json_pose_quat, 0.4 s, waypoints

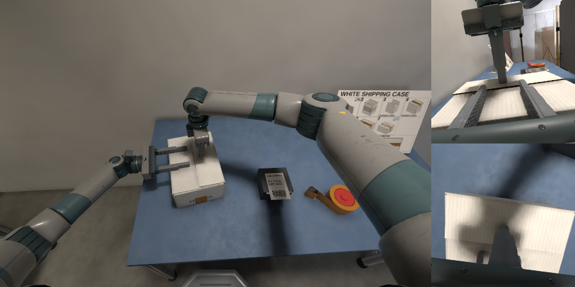R 602 58 919, 0 0 -100, -98 -22 0, 0. L 587 122 917, 22 -98 -2, -98 -22 0, 70. Base. Head 0 50. Camera 131 1 1546, 64 0 -77, 0 -100 0
{"right": {"position": [0.602, 0.058, 0.919], "rotation": [0.001, -0.780, 0.626, 0.001], "gripper": 0.000}, "left": {"position": [0.587, 0.122, 0.917], "rotation": [0.438, 0.558, -0.448, 0.544], "gripper": 0.070}, "base": [0.000, 0.000, 0.000], "head": [-0.001, 0.874]}

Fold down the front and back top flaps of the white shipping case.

{"right": {"position": [0.601, 0.059, 0.912], "rotation": [0.002, -0.780, 0.625, 0.002]}, "left": {"position": [0.587, 0.123, 0.913], "rotation": [0.437, 0.562, -0.449, 0.540]}}
